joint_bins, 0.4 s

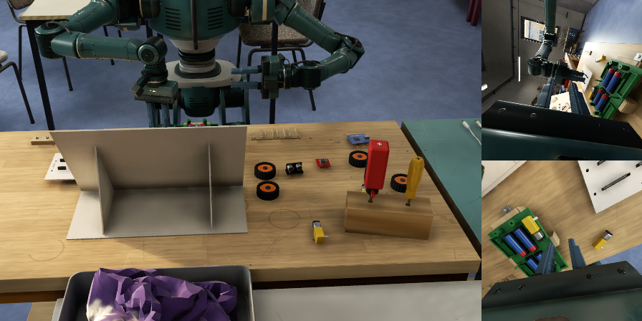R joints 85 33 -86 104 -94 92 -93, 438 -103 107, 0 0 -100, -28 -96 0, 27. L joints 26 58 -33 113 -34 53 -170, 389 111 212, 0 -100 0, 0 0 -100, 30. Torso joints 405. Base. Camera 1807 39 844, -84 5 -54, 6 100 0

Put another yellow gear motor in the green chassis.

124 154 129 160 126 127 190 65 128 128 128 128 128 128 128 70 128 128 128 128
